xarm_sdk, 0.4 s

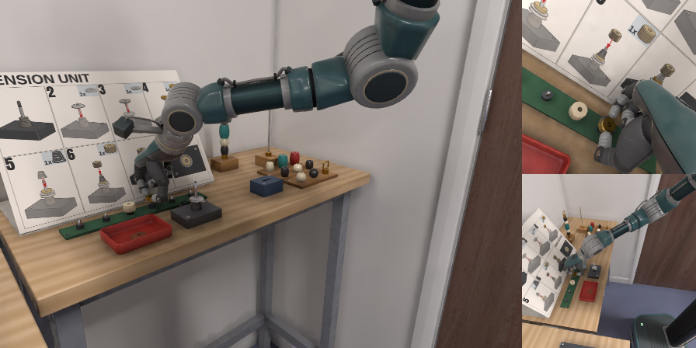R 586 -171 871, 0 4 -100, 98 -20 -1, 13, tips 18 27 107, 18 65 108, 7 44 67, -10 41 60, -22 40 54. Base. Camera 26 254 1154, 54 -78 -31, -82 -57 2
arm.set_servo_cartesian([586.4, -171.4, 870.5, -179.6, -2.3, 78.7])
arm.set_gripper_position(111)
arm.move_thumb(17.7, 26.8, 106.9)
arm.move_index(17.8, 64.8, 108.2)
arm.move_middle(6.6, 43.8, 67.0)
arm.move_ring(-10.2, 40.6, 60.4)
arm.move_little(-21.5, 40.2, 54.3)
base.move(0.0, 0.0, 0.0)

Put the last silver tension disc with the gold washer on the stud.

arm.set_servo_cartesian([583.5, -170.7, 893.2, -179.5, -2.3, 78.7])
arm.set_gripper_position(0)
arm.move_thumb(17.1, 28.0, 104.9)
arm.move_index(18.5, 60.3, 106.3)
arm.move_middle(6.5, 43.8, 67.4)
arm.move_ring(-10.4, 40.9, 60.4)
arm.move_little(-20.9, 40.4, 54.9)
base.move(-0.1, 0.0, 0.0)
